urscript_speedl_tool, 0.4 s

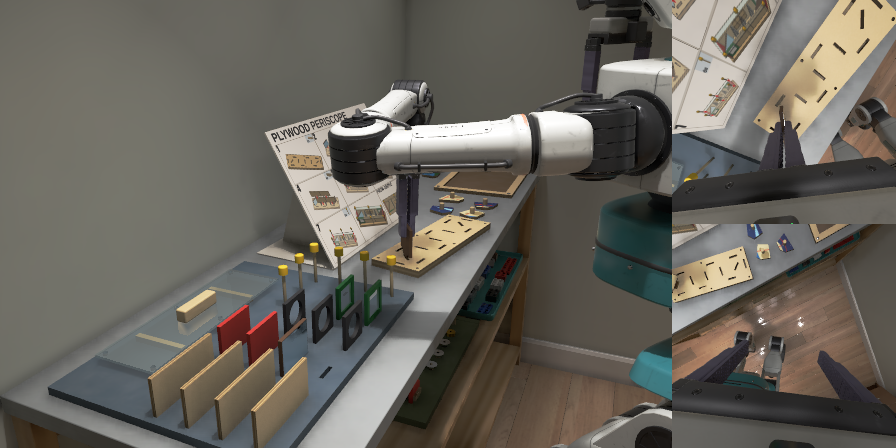R 553 188 1216, 0 100 0, 88 0 48, 128. L 130 407 1102, 0 100 0, 99 0 13, 5. Base. Camera 483, -1 34 94, 100 2 0

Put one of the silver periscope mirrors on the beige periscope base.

speedl(in_tool([0.000, 0.000, 0.000, 0.00, 0.00, 0.00]), a=5) # right
rq_move(0) # right
speedl(in_tool([0.000, 0.000, 0.030, 0.00, 0.00, 0.00]), a=5) # left
rq_move(255) # left
set_base([0.000, 0.000, 0.000])
